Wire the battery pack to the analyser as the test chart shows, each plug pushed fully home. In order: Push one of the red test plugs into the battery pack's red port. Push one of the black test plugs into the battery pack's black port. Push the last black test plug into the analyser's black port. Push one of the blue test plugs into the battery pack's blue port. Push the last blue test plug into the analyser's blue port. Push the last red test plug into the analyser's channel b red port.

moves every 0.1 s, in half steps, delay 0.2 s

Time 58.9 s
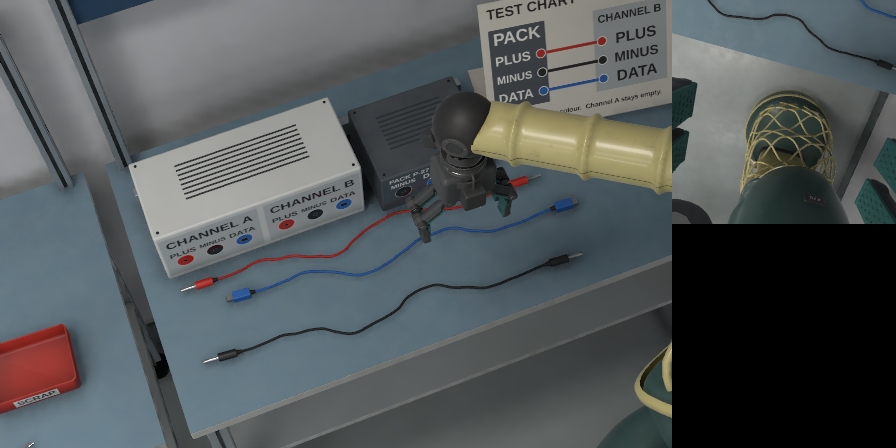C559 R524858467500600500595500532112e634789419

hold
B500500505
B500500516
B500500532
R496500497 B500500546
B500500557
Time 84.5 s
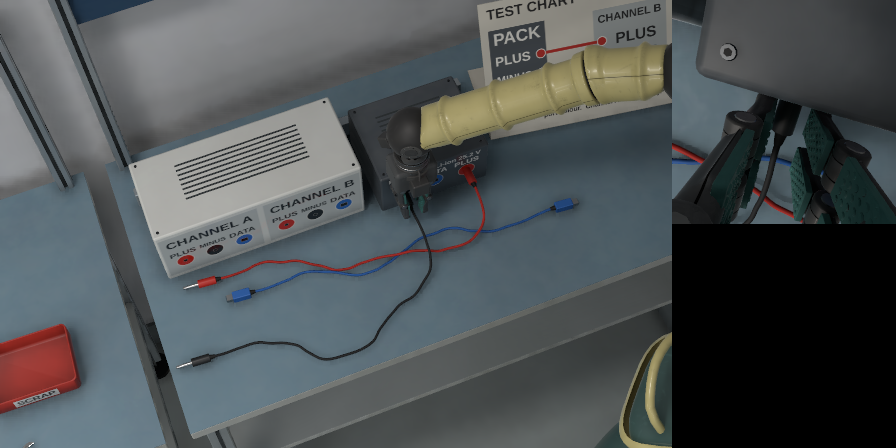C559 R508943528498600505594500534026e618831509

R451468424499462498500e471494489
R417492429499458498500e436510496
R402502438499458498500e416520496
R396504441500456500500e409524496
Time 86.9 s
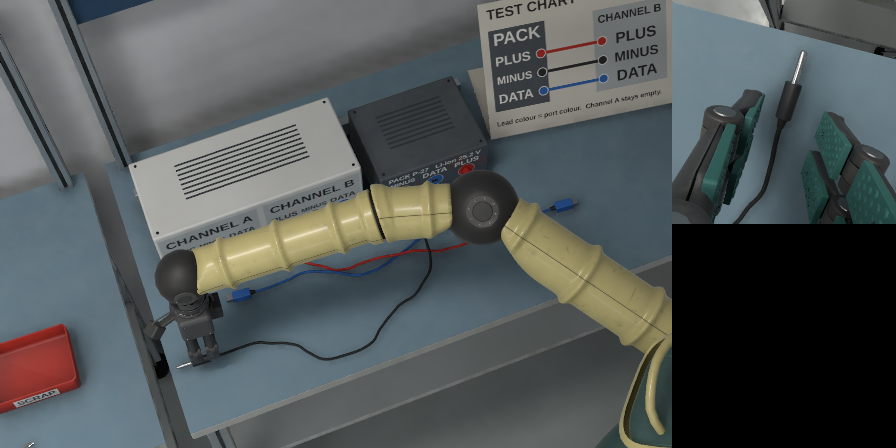C559 R412943460495600498471500596039e533868476

R500502500500502500492
R500514500
R500532500e497518506
R499554498e494530510
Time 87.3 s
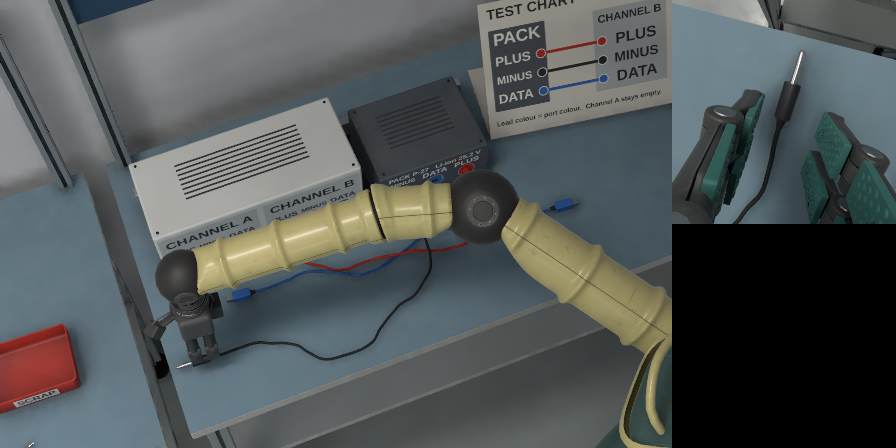C559 R412944460495600498472500596031e533868477

R499566498500502500500
R501554497
R500532500501500502469
R500512500501500502500
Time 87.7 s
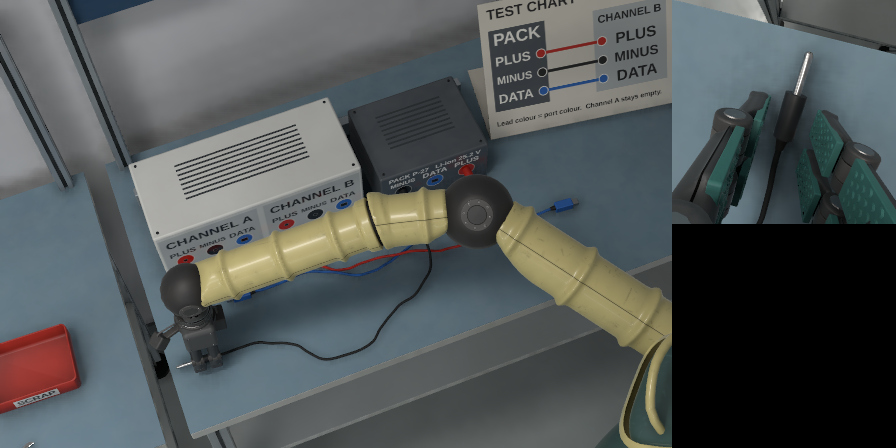C559 R412957459496600498472500596031e531874478

R500504500
hold
hold
hold
R500484500500504500500
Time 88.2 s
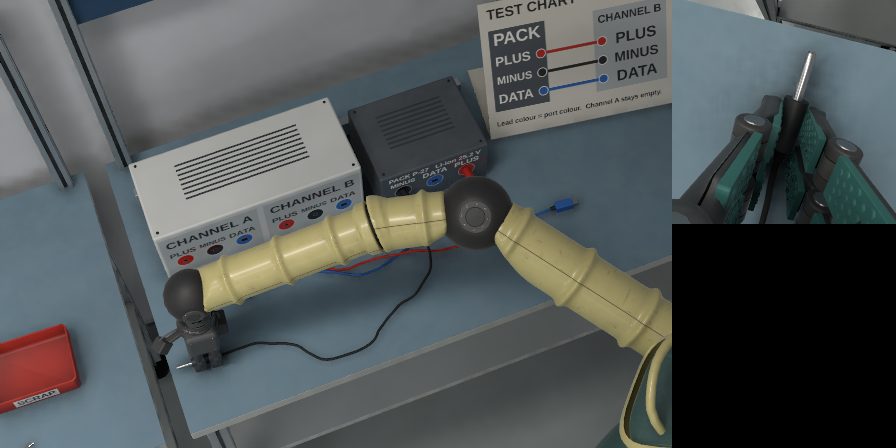C559 R412958460495600499472500596014e531875478

R503464501500510500500
R511436508500522500500e516462500
R522420515500534500500e529448507
R544434530500544500500e545440523
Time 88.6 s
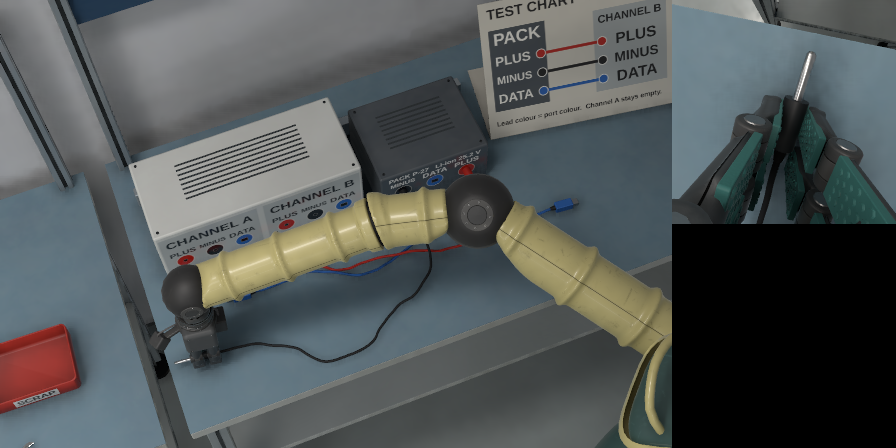C559 R413951460495600499481500598014e533870478

R565462544499550498500e559440536
R578484555499554498500e566444541
R583494559499556498500e569448542
R583498559499554498500e569452537
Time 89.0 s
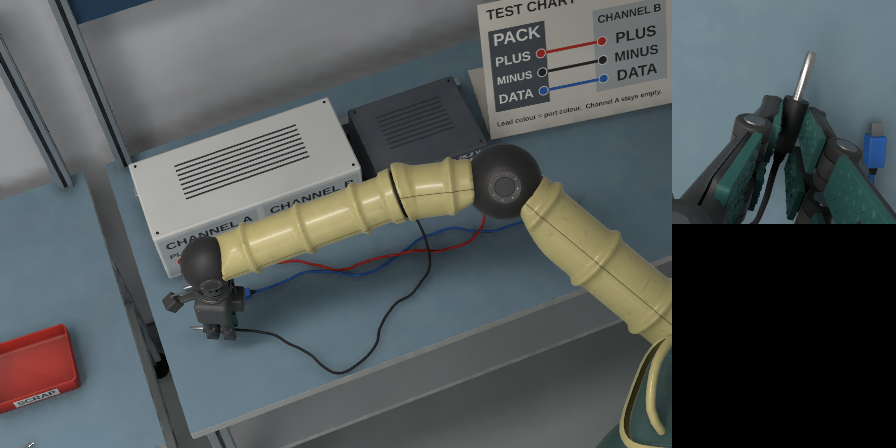C559 R426941469494600501519500598014e545856485

R580496558499554498500e568454531
R582500557499554498500e566454525
R583500559499554498500e564456521
R583500559500554500500e565458519
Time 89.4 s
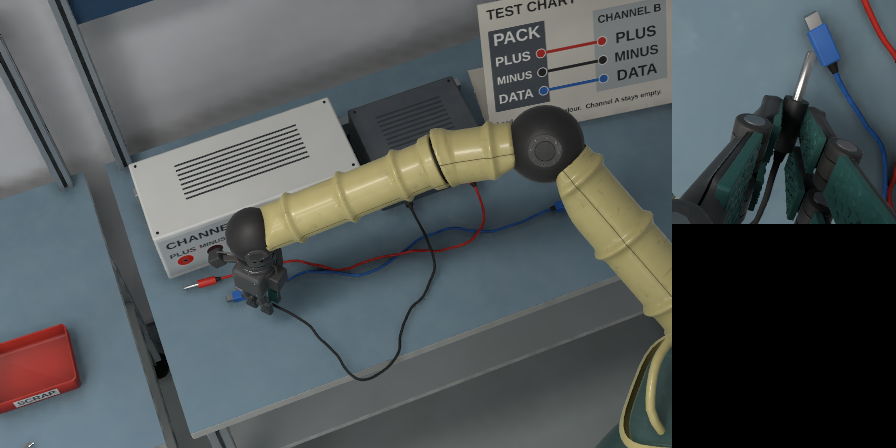C559 R444941482495600503557500582014e560846492

R582498557500554500500e563460515
R585498558501554497500e561462512
R576502559501550497500e553470509
R547524561499536498500
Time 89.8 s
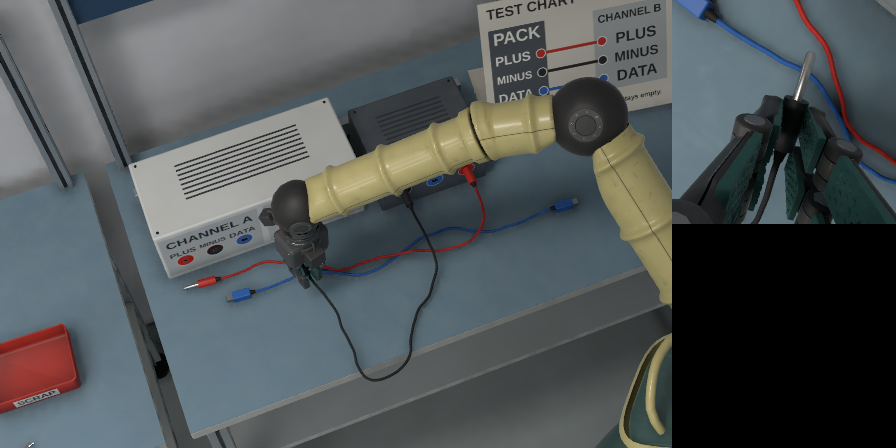C559 R463941496497600505586501551014e575836496

R517542559499520498500
R498538549501510497500
R492516534
R496502514
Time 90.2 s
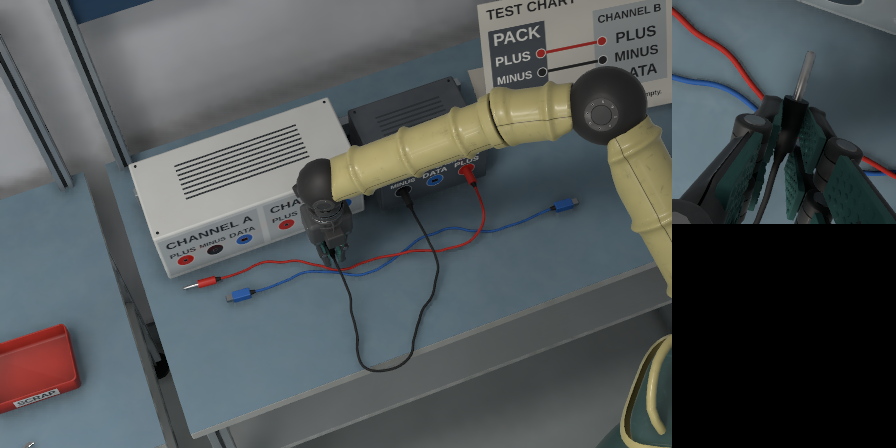C559 R468948508499600504594500534014e578838499

hold
hold
hold
hold
hold
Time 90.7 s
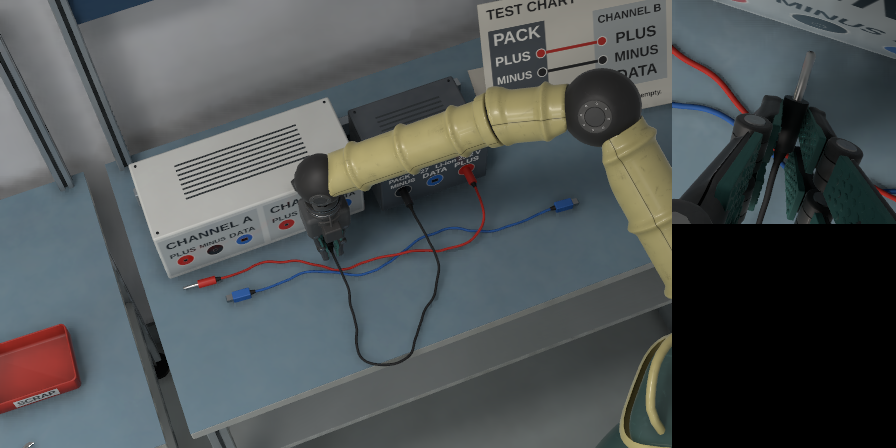C559 R468948510499600505594499534014e577839499

R498500501
R496498505
R497498506
R497498506
R495498507501498502500
